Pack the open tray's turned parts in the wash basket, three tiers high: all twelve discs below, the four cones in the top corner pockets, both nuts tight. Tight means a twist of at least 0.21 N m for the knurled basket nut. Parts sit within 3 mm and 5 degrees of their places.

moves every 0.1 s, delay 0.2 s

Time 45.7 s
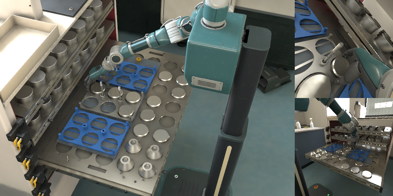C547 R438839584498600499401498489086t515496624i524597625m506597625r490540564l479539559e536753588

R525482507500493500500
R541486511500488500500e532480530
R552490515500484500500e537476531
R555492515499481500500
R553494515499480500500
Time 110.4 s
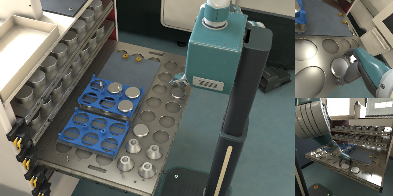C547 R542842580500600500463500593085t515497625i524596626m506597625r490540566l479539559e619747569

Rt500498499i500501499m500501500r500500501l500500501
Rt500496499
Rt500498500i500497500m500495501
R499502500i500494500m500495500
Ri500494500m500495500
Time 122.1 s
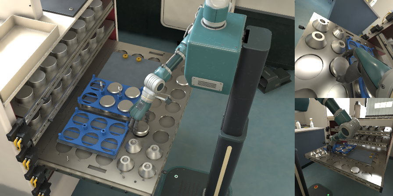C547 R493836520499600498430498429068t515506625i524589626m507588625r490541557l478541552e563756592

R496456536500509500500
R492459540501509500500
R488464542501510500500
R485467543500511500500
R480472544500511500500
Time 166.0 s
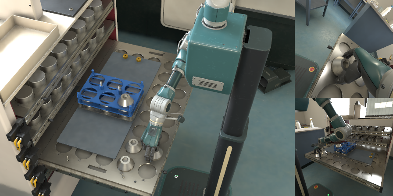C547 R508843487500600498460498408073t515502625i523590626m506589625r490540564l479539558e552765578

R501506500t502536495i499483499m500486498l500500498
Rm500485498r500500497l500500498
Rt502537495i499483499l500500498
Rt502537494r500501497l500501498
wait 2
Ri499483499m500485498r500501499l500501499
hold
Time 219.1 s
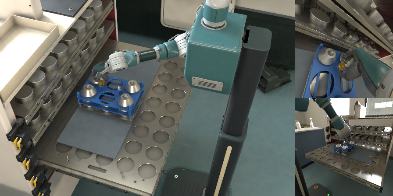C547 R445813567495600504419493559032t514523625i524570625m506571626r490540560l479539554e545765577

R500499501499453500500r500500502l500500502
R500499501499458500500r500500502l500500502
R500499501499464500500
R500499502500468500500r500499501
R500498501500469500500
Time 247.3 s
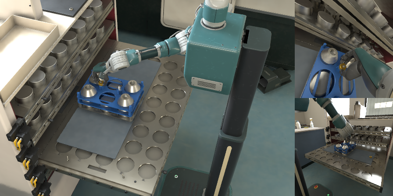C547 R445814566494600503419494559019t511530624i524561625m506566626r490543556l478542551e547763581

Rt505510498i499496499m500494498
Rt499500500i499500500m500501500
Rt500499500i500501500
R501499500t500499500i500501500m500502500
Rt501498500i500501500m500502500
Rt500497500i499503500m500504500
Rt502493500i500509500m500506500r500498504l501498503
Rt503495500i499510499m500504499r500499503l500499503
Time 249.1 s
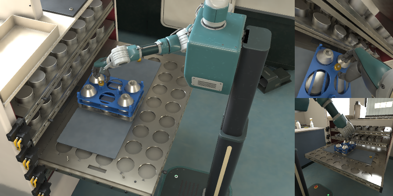C547 R447809571495600503421494561040t515519624i524574625m507575625r490541565l479539559e548761583

R529504546500506500500r500499501e529484521
R528505546500506500500e528483519
R529505547500507500500e527483517
R529507547500508500500e525483515
R529509547501508500500e522484514
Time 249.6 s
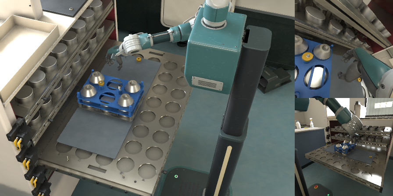C547 R462810595495600503427494568041t515519624i524574625m507575625r490540566l479539560e562753594

R528510547501508500500e519484512
R527512546500508500500
R527514546500508500500
R528518544500507500500
R527521543500507500500
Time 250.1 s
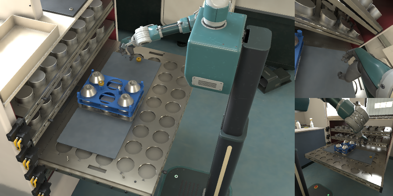C547 R476816620496600503438495578041t515519624i524574625m507575625r490540566l479539560e574745601

R524526538501506500500
R519529531501505500500
R513528520500504500500
R507522510
R503514503501501500500
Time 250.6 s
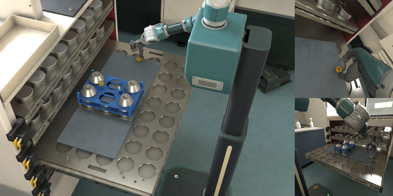C547 R488829640496600504447495584041t515519624i524574625m507575625r490540566l479539560e577744601

hold
hold
hold
R501499499
hold
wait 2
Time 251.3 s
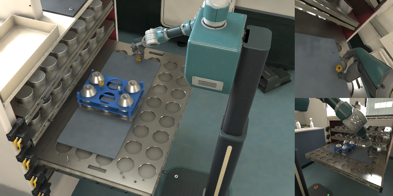C547 R489835642496600504448495585041t515519624i524574625m507575625r490540566l479539560e575748598

hold
hold
R501499499
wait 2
R501505499
R502511499e494504498
R502514498
R501512498t500502500i500498500m500498500
R501509498t501504500i500499500r500500499
R500505499t501513498i499495499m500494499r500501498l500501498
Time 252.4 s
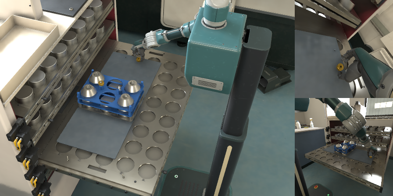C547 R490839642496600504448495585041t515519624i524574625m507575625r490540566l479539560e574749597

Rt500502500i500499500m500499500r500501500l500501500
Rt501509498i500495499m500495499r500500499l500500499
R501499499t500494501i500502501m500502501r500500501l500500501
Rt500501501i500497501m500496501
Rr500500501
Ri500495500m500495500
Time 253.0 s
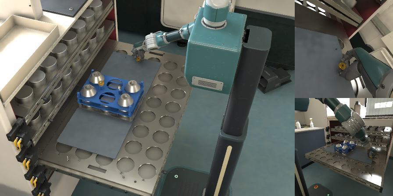C547 R489841642496600504448495585027t516528623i524570624m507569624r490540565l478539559e572751596

Rt500504500i500494500m500495500
Rt500507498i500496499m500496498r500500499l501500499
Rt501520494i499491497m499491496r500500497l501500498
Rt503531488i498486495m499486494l501500497
Rt503527490i498487496m499487495r500500497
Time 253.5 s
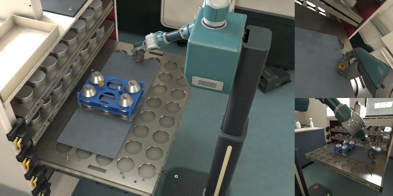C547 R490841642496600504448495585023t515528624i524565626m507565626r490540566l478539559e572751596

Ri498486496m500487495r500500497l501500498
Rt503524491i498487496r500500497l500500498
Rt503522492i498488496m500489495r500500497l500500498
Rt502520493i498490497m499490496r500500497l500500498
R500494499t502518494i498491497m499491497l500501498
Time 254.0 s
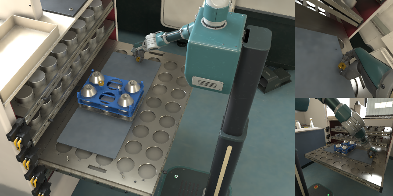C547 R490841642496600504448495585019t515530624i524565625m506564625r490540561l479540556e572751596

R500484498500499500500t502516495m500492497r500501497l500501498
R499472493500496500500t502515495l500501498
R497463482500492500500i499492498l500501498
R493460470500488500500r500501499
R490462460500485500500
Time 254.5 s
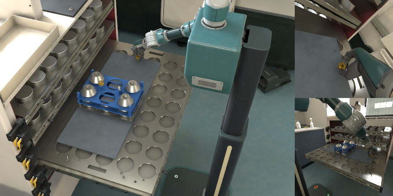C547 R489836641496600504446495584020t515530624i523565625m506564625r490541557l478541552e575748598

R489467454500483500500t501518495i499490497r500502499e508478513
R488472450500481500500e505481511
R488477449499480500500e501485509
R487481449499480500500e498490506
R487482449500480500500
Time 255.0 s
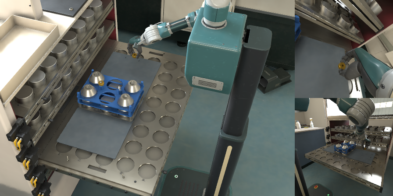C547 R484818621495600504426494567020t515530624i524565625m507564625r490543556l478541551e582737605

R487484449500480500500t502516495i498492498
R487486448500480500500
R487489447499479500500
R487490445499480500500t502515496m499493498
R486491444500481501500
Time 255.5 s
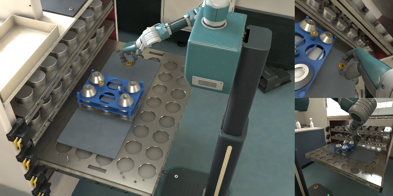C547 R477809595494600502407494536020t515530624i524565625m507564625r490543556l478541551e579735607

R487493445500483501500t502514496i499492498
R488496449500486500500
R490500458499489500500t501513496i499493498m500494498e482513493
R493504471500492500500
R496505484t501512496
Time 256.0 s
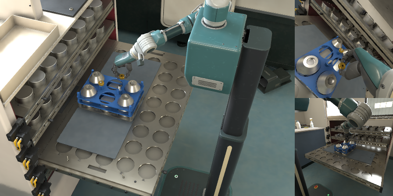C547 R470805568493600500400493505020t516530624i524565625m506564625r490543556l478541551e571742603

hold
R501500498499500500500
Rt501515496
Rt501516495i499492497m500493497
Rt501517495i499491497
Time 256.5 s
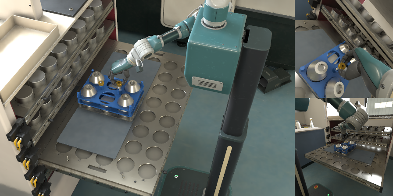C547 R468807559494600499400494498020t516529624i523565625m506564625r490543556l478541551e567746601

hold
Rt502518495m500492497
Rt502519494
hold
Rt502518495
R501500498
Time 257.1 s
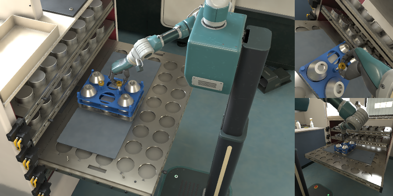C547 R468807560494600499400494498020t515530624i524565625m506564625r490543556l478541551e567745601

R501501499t502516495m500493497
R502502499
R501502499t501515495i498492498
R501502499
R500503499
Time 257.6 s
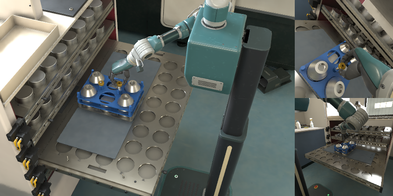C547 R468807560494600499400494498020t515530624i524565625m506564625r490543556l478541551e567746601

R501504499i499492498
R501504498
Rt502517495i499491498
R501501499
hold
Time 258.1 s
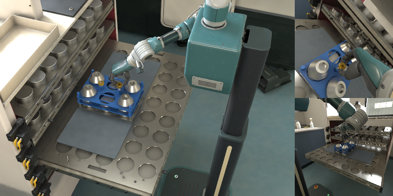C547 R468809559494600499400494498020t515530624i523565625m506564625r490543556l478541551e567746600

Rt502515495
hold
Rt501514496i499492498m500494498
hold
R500501499
R500505499
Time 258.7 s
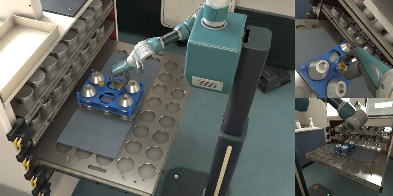C547 R468810560494600499400494498020t515530624i524565626m506565625r490543556l478541551e567747600

R499508498
R500508498
R500505499501505500500
R500502498500515500500
R500500498500529500500t502513496i499493498
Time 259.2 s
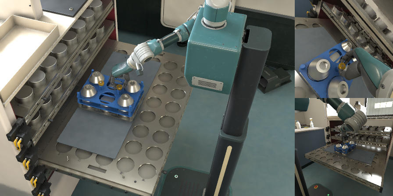C547 R468813560494600499400494498020t515530624i524565626m506564625r490543556l478541551e567748599

R500500498500541500500
R500500498501549500500t504513497i499494498e494542447
R500500498501552500500
R500500498501553500500t504514496
R500500498500553500500e470527440
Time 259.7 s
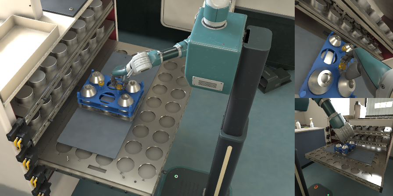C547 R468813559495600502418494557020t514529624i524564625m506564625r490543556l478541551e568763583

R500500498500547500500t502507498i499497499m500497499
R500500498500538499500t500499500i500499500m500499500
R500500498501519499500t500499500i500501500m500501500
R500499498501494500500t500498500i500501500m500501500
R502499499501470500500t500498500i500502500m500502500e521492533
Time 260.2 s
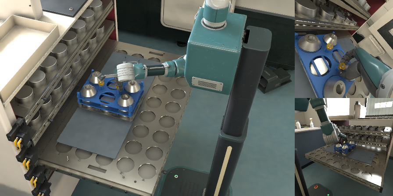C547 R467813559498600504483495598022t514528624i524565625m506566626r490543556l478541551e555775556

R502498500500453500500t500497500i500503500m500502500
R502498500500445500500t500496500i500503500m500503499e533473564
R502498500500442500500r500499502l500499501
R501499500500442500500t501498500m500502500r500497503l501497503
R500499499499442500500r500498506l501498505e507448565
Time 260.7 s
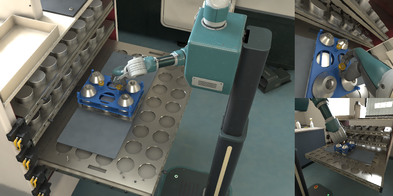C547 R468813559496600504425494566030t514524624i524569625m506569625r490543556l478541551e564769572

R500499499499446501500r500499504
R500498501499452501500l500500502
R500498500499457500500r500500502l500501503
R499498501499462500500
R499499502499467500500r500500502l500500503
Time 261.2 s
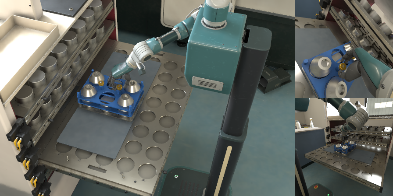C547 R468813559494600499403494478032t515523624i524570625m506571625r490541562l479539556e566745601

R500499502499470500500r500500502
R500498501499471500500r500500502
R499498500500468500500r500500502
R499498498500465500500
R499498497499462500500i500499500m500499500
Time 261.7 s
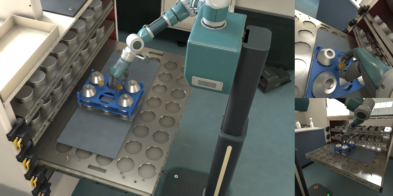C547 R468813560496600496430494428032t515523624i524570625m506571625r490540565l478539559e554731610

R499499498499456500500t500502500i500498500
R499500499500448500500t500499500i500499500
R500500499500451500500t500504500i500495500m500495500e456506481
R500501499500461500500i500495500
R501501499501485499500m500495500
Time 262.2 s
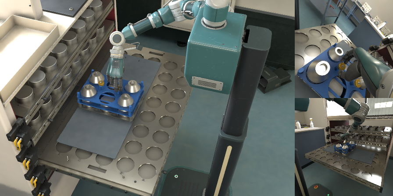C547 R467813560499600494501494400030t515524624i524568625m506570625r490540566l478539559e540735605

R502501499501510499500t500503501i500499500
R502500500501533500500t501507499i499496499m500497499
R501500500500548500500t502515496i499492497m500494497r500500497l501500497e541494519
R501500499500551500500t503518494i498490497m500492496
R501500499500545500500
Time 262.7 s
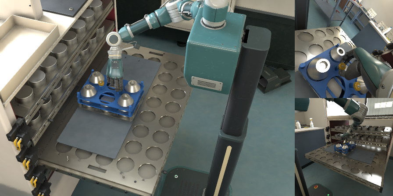C547 R467813560499600495494495400022t514528624i524564626m506564625r490540566l478539559e537735603

R501500499500540501500t503518494i498487496m500489496r500500497l501501498
R501500498500537501500t503519494l501501498
R502499498500533501500r500500497l500500498e522503501
R502499498500531500500r499500497l500500498
R502500498500531500500t502516495i498490497m499491497l500500498
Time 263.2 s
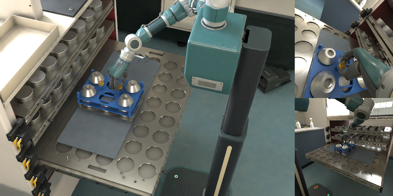C547 R468813560496600496428494431019t515529624i524563625m506564625r491540561l480540555e552731610

R501500497501533501500t503515496m499492498r500501497l500501498e526529484
R501499497501537501500t503513497i498491498r500501498l500501498
R501499497501540501500i498492498m500493497
R501500497501547500500t503511497i499493498m500494497r500501499l500501499
R501500498500554500500t503509498i499494498m500495498
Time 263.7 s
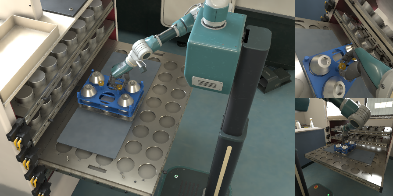C547 R468813560494600498402494484020t514529624i524563626m506564626r490541557l479541552e564742604

R501500498500558500500t503508498i499495499m500496499r500501499
R500500498501559500500r499501499e485546433
R500500497501559499500t502507498
R500500497501558499500r500501500
R500500497501549499500t502507499m500497499
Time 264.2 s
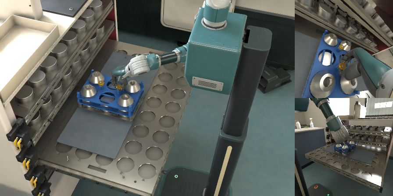C547 R468813560495600503430494572021t515528624i524564626m506564626r490542556l478542551e567767576

R500499497501537499500r500500501l500500501e470508462
R501499497500522499500t503508498m500496498
Rt503507498m500496498
Rt503505499i499495499m500497499
Rt502506499r500500501
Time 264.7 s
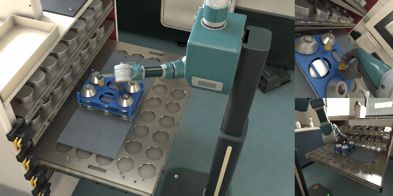C547 R467813559498600505489495599021t515528624i524564626m506564625r490542557l478542552e553775553

Ri499495499
Rt500502499i500498499m500499499r500500499
R501499498500498500500t500499500i500500499m500500499r500500499
R501499498500489500500t500498500i500501500m500501500
R501499499500477500500t500498500i500501500m500501500
R501498500500462500500t500497500i500502500m500502500e527489541
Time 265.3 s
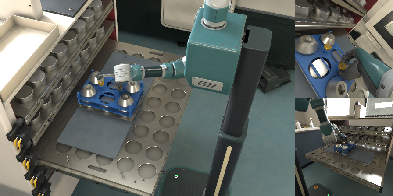C547 R467813559498600505487495599023t515527624i524565626m506565625r490542557l478542552e552775552

R501498500501449500500t500495500i499505500m500505500r500500501l500500501
R502498500501443500500t500498500i499505499r500498503e532470567
R502499499500442500500t500499500i500503499r500498506l501497503
R501499499499442500500r500499505l501499503
R500499499499442500500r500500504e502446564
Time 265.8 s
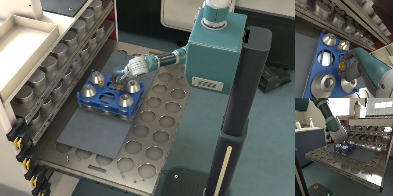C547 R468813559495600504420494560033t515523624i523571626m506571626r490541559l478541553e565768574

R500499501499448501500r500500503l500500502
R500499502499455500500i500499500
R500499501499459500500r500500502l500500502
R499498501499464500500l500500502
R499499502499468500500
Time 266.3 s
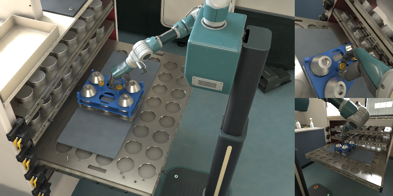C547 R468813559495600499404494472033t515523624i524571625m506571626r490540565l478540557e565744602

R500499502500470500500
R499499501500469500500l501500501
R499498500499466500500
R499498498499463500500l501499501
R499498498499460500500m501499499
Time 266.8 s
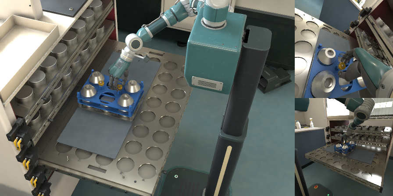C547 R468813560496600497435495424032t515523624i524570625m506571626r490540566l479540559e553731610

R500500498500452500500t500506499i499498500m501496499r500500499l500500499
R500500499500449500500t500503500i500498500r500500501l499500500e455507482
R500501499500455500500t500504500i500496500m500496500r500500501l500500501
R500501499501471500500t500498500i500496500m500496500l500500501
R501501499501497499500i500496500
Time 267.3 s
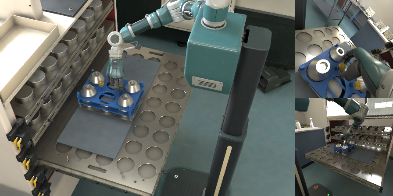C547 R467813560500600494508494400027t515526624i524568625m507567625r490540566l478539559e538735604

R502500500501522499500t501507498m500498499r500500499l500500499
R502500500500542500500t502521495i499492498m499493497r500500497l500500497
R502500500500551500500t503532488i498487495m499487494l501500497e542492518
R501499499500549500500t504531488i497485494m499485493r500500497
R500500498501542500500i497484494m499483493r500500497l501501497
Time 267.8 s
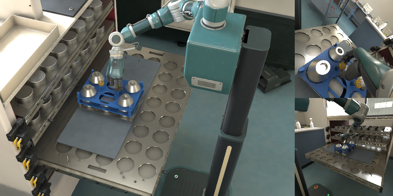C547 R468814560499600495484494401020t515530623i524565625m506565625r490540565l478539558e539735604

R500500498501538501500t504528489m500484493r500500497
R501500498500536501500t503526490i498485495m500486494r500500497e523500504
R501499498499533501500t502524491i498487496m500488495r500500497l500500498e527513497
R501499497499532501500t501522492i498488496m499489496l500500498e531526488
R501500497500534501500t501520494i498490497m500490497r500501497l500500498e532535479
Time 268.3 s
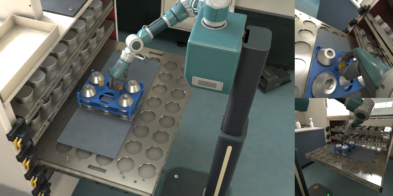C547 R468814560496600497423495436019t516530624i524564625m506564624r490540561l479540555e553731610

R501500497501538501500t501519494m500491497l500501498
R500500497501541501500t502517495i499491498
R500500497500546500500t502516495m500491496r499501499
R500500498500553500500t502515496i499493498m500492497l500501499
R500500498501557500500t502514496r500501499
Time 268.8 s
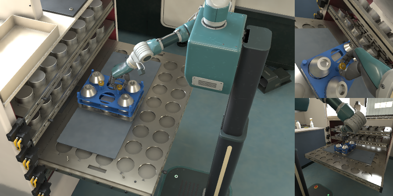C547 R468813559494600499400494496020t514529624i523564625m506564625r490541557l478541552e568749598

R500500498501559500500i499494498m500493497r500501499
R500500498501559500500t502514496r500502499e475536427
R500500498500559499500t502513496m500494497e463524435
R500500498500551499500t501506499i499497499m500497499r499500500e460514451
R500499498501540499500t499500500i499500500m500500501r500499500
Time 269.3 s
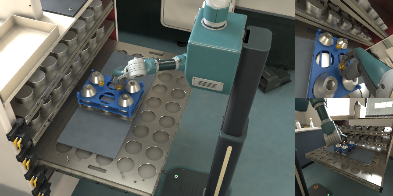C547 R468813559495600504444494582020t515529624i524564625m506564625r490543556l478542551e567772564

R500499498501516499500t500499500i500501500m500501500
R501498498500490499500t500499500i500502500m500502500
R502498499500466499500t500498500i500502500m500502500e525492537
R502498499501450500500t500496500i500503500m500503500
R501499499501443500500
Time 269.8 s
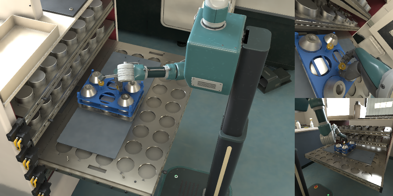C547 R468813559497600504471495596025t514527624i524566625m506566625r490542556l478542551e556776551

R501499498500441500500i500502500m500502500r500499501l500500501e527465572
R500499498499441500500r500497503l500498504
R500499499499441500500t501500500i500501500m500501500r500499506l501497504
R500499499499446500500r500499505l500499504
R501499500499453500500l500500502
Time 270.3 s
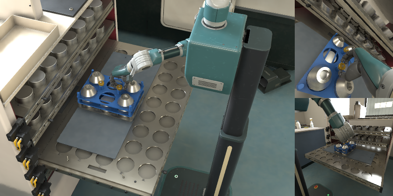C547 R468813559494600502404494527031t514523624i524569625m506569625r490540558l478541553e570762583

R501499500499458500500r500500502l500500502
R500499501499462500500r500500502
R499498501499466500500r500500502l501500502
R499498501499468500500r500500502
R500499501499467500500r500500502l500500502
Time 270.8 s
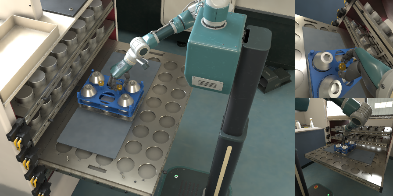C547 R468813560495600498413495451032t515523624i524570625m506570625r490540563l478540557e562739606

R500499500499464500500r500500502
R499499498499461500500
R499498498499456500500t500501500i500499500m500499500l501500501
R500499498500449500500t500506499i500497499m500497499r500500499l501500500
R499500499500449500500t500501500i500499500m500499500r500501500l501500500e454505482
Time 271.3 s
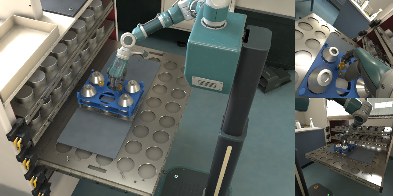C547 R468813560497600495459494409032t515523624i524570625m506570625r490540566l478540559e550735607

R499501499500457500500t500506499i500497499m500497499r500500499l500500499
R500501499501471499500t500498501i500501501m500501501r500500501l500499500
R502500499501486499500m500501500
Rl500500501
hold
